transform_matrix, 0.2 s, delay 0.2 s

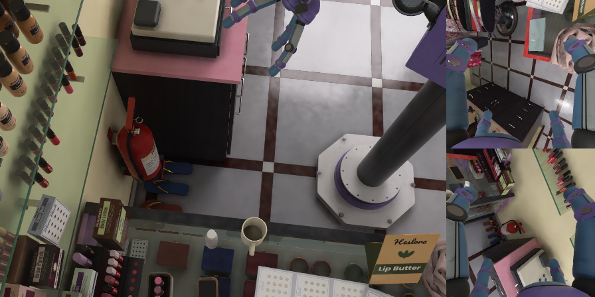R 473 -519 609, 65 -39 -65, -53 -85 -2, 195, tips 0 -110 179, 109 0 179, 0 109 179, -109 0 179. L 474 417 483, 54 20 -82, -13 -94 -31, 195, tips 0 110 179, 110 0 179, 0 -110 179, -110 0 179. Camera 1099 -205 1555, -33 -20 -92, -57 82 2
right matrix: 0.544 -0.528 0.652 0.473 -0.352 -0.849 -0.394 -0.519 0.762 -0.016 -0.648 0.609; gripper: 0.195; thumb: 0.000 -0.110 0.179; index: 0.109 0.000 0.179; middle: 0.000 0.109 0.179; ring: -0.109 0.000 0.179
left matrix: 0.832 -0.126 0.541 0.474 -0.271 -0.942 0.197 0.417 0.485 -0.311 -0.818 0.483; gripper: 0.195; thumb: 0.000 0.110 0.179; index: 0.110 0.000 0.179; middle: 0.000 -0.110 0.179; ring: -0.110 0.000 0.179

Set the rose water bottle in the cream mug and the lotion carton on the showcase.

right matrix: 0.589 -0.477 0.653 0.493 -0.368 -0.877 -0.309 -0.517 0.720 -0.058 -0.692 0.594; gripper: 0.188; thumb: 0.000 -0.103 0.181; index: 0.100 0.000 0.182; middle: 0.000 0.100 0.182; ring: -0.100 0.000 0.182
